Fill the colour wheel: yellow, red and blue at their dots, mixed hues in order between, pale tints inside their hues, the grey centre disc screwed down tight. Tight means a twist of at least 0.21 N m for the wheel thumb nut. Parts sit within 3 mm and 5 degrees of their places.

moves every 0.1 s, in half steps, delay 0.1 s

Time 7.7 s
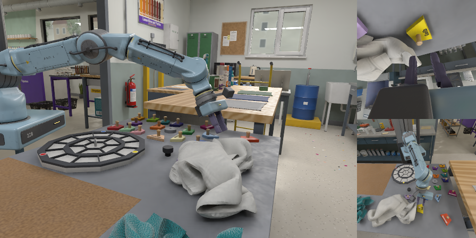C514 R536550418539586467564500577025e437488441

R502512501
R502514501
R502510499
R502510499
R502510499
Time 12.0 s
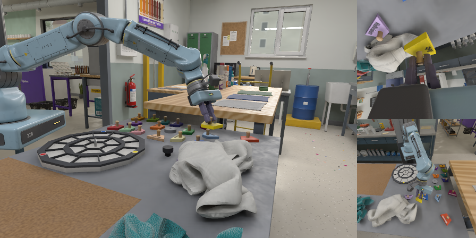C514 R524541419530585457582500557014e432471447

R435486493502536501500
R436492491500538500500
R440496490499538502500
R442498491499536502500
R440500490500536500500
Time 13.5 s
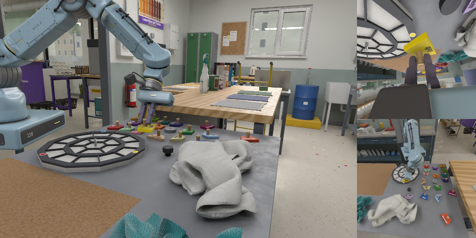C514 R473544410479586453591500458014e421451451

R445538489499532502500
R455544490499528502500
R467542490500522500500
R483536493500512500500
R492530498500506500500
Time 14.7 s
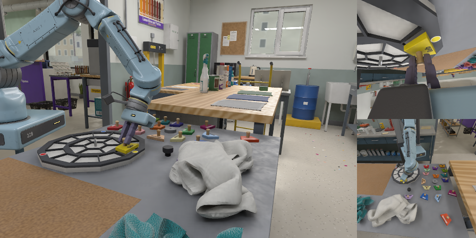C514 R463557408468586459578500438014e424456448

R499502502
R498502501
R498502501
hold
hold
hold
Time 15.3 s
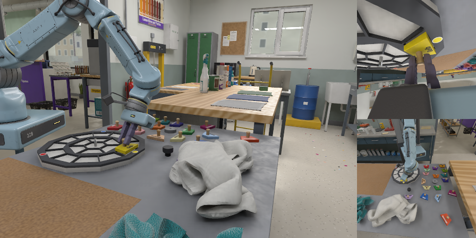C514 R462557408468586460579501439014e424456448

R499502502
R499504502
R499506502
R499506502
R499506502
R500500500
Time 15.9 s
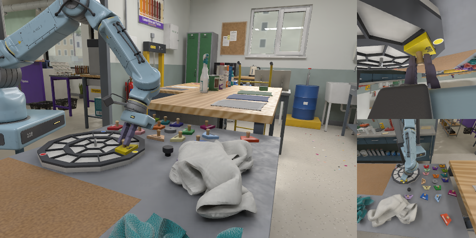C514 R462558408468586460579500439014e424456448

hold
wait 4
R499500502499500502500
R501498502
hold
R500500500
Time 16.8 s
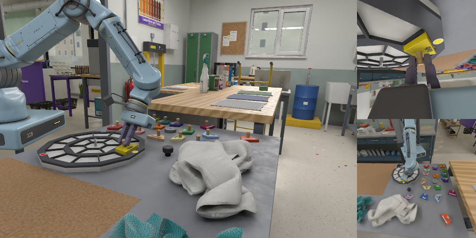C514 R462558408468586460579501439014e424457448

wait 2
R500500500499498498500
R502498499495498488500
R505496497492500479500
R501500496495500484500
R499504498498500493500
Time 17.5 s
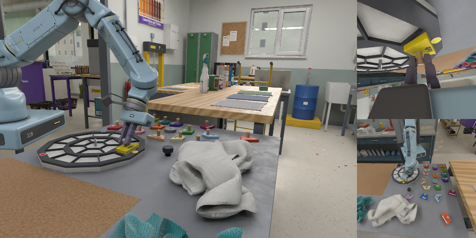C514 R463558408476587456579491439014e422454450

R499506498
R498504501
hold
R498502501
R496502501
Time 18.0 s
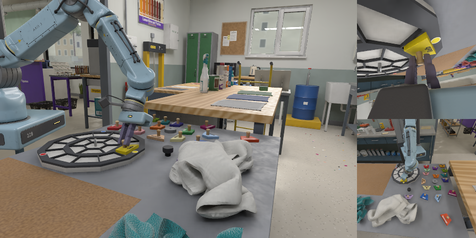C514 R462559408478587456579489439014e422454450

R495502503501500502500
R498502501502500507500
R501502498503500509500
R501502498505500510500
R501502498505500510500
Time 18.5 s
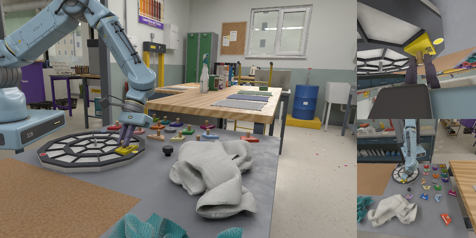C514 R462559408473586458579495439014e423455449

R502504499503500509500
R502506499502500507500
hold
hold
R500500500
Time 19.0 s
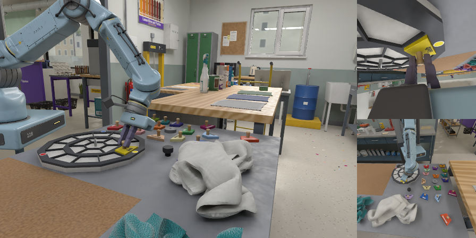C514 R462559408468586460579501439014e425457447

hold
hold
hold
R500500500500500500514
R500500500500500500511
hold
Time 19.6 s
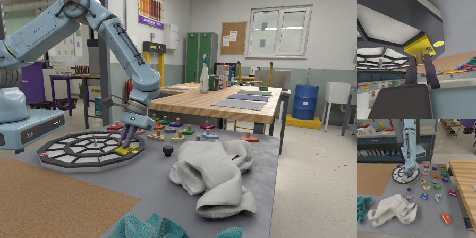C514 R462559408468586460580501439014e424457447

hold
hold
hold
R498500499
hold
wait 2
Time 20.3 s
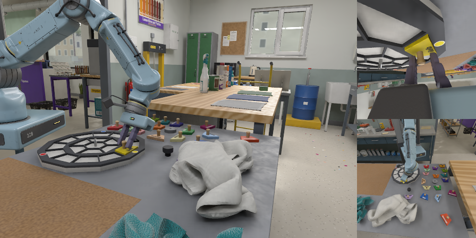C514 R462559408468586460580501439025e424457447

R503484505
R505468512
R500460527503510497500
R491460543506520494500
R483470562509526492500
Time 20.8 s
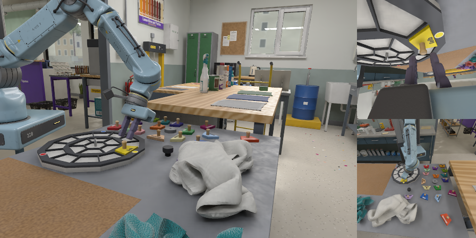C514 R461552413468587464575500434025e421451449

R478480577511532491500
R475490582512534489500
R473494580510534488500
R476496578508534488500
R477498576508534488500
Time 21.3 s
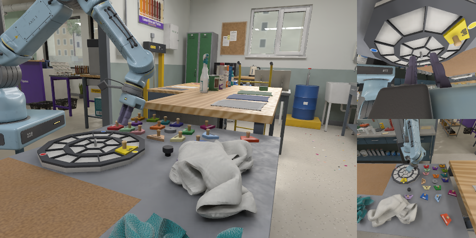C514 R455548435469593482551500414025e414443454

R476498570508534488500
R479498569507534485504
R483502570505534485500
R482504572505534485500
R485504571505534485500
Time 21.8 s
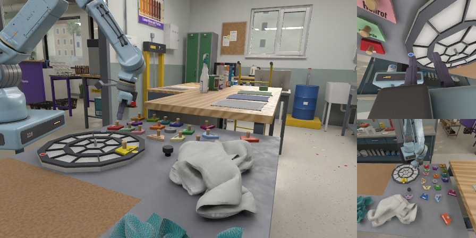C514 R449549455479598496521500402029e408436460

R482504572503534484500
R482506574500534485500
R480510573500534485500
R475514574500532485503
R475522570500530487500
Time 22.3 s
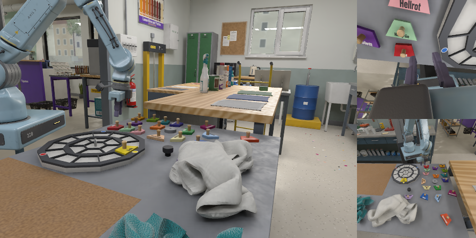C514 R445550473492600501492500400029e403433469

R481532557497526489500
R488538538499520491496
R496540520499512496500
R500540506
R500534500
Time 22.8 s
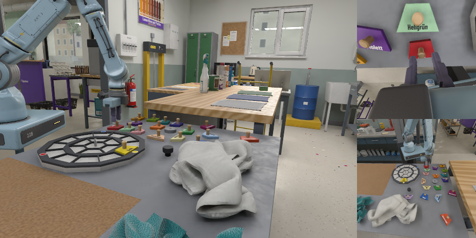C514 R441561484499600500473500404028e405437480

R499522498501500498500
R501510498
hold
hold
hold
R499500496500500500491
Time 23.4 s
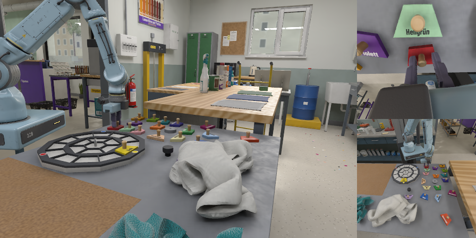C514 R441564484500600501473501404028e407439480

R499500496500500500483
hold
R500500500
hold
hold
R500500500500500500496
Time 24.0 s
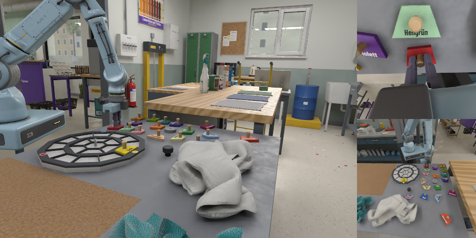C514 R441564483500600501473501404014e407439480

R500500500500500500505
hold
hold
R500484500
R502466501
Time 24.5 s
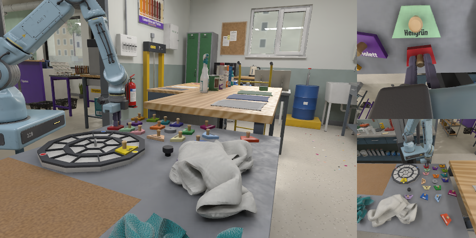C514 R441564483500600501473501404014e407439480

R498448499500498500500
R495440494499494502500
R488440471499488502500
R482452444501480502500
R478464422501474504500
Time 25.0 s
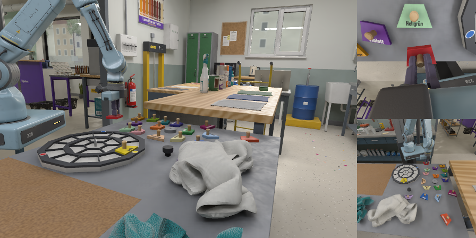C514 R439549479499600501480500402014e396428473

R476474413501470504500
R472484408501468504500
R471492403501466504500
R471496403499464504500
R471494403499464504500
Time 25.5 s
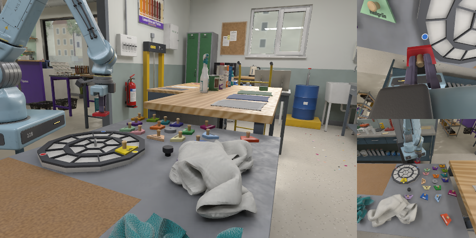C514 R432544454495600501510501401014e390424456

R470496407499466504500
R470500405498464506500
R472504406498464506500
R472506406499466504500
R471508412499470504500
